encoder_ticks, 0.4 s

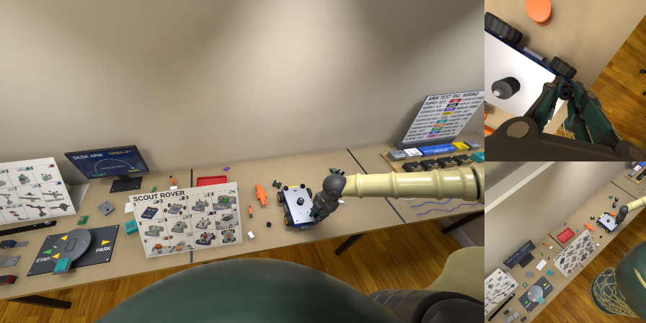R joints 100 77 41 126 65 58 -50, 466 -420 869, 0 -1 -100, -97 -26 0, 21. Torso joints 825. Base. Camera 128 -15 1672, 66 -12 -74, -18 -98 0
3185,2929,2514,3486,2790,2711,1484,21,825,0,0,2048

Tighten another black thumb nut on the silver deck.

3152,2941,2555,3487,2789,2718,2014,11,823,0,0,2048
